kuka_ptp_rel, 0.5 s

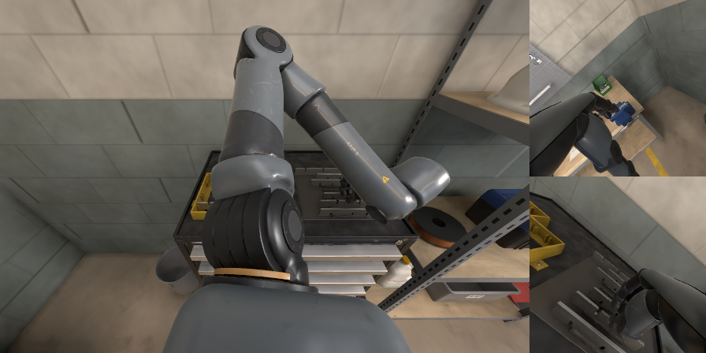R joints 149 90 53 143 115 91 36, -159 -488 54, 2 -17 -98, 14 -98 17, 10, tips 17 34 123, 25 61 125, 6 60 124, -13 40 66. L joints 114 44 -57 81 -99 103 -120, 498 -41 337, 0 0 -100, -100 0 0, 96, tips 17 13 122, 29 -106 123, 6 -107 125, -18 -107 121. Torso joints 635. Head -85 39. Camera 58 -86 437, 7 -77 -63, -100 -9 0

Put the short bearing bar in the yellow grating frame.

R: PTP_REL {A1 1.03, A2 1.44, A3 0.61, A4 -0.67, A5 1.38, A6 0.05, A7 -1.10}
R: GRIP(10.3)
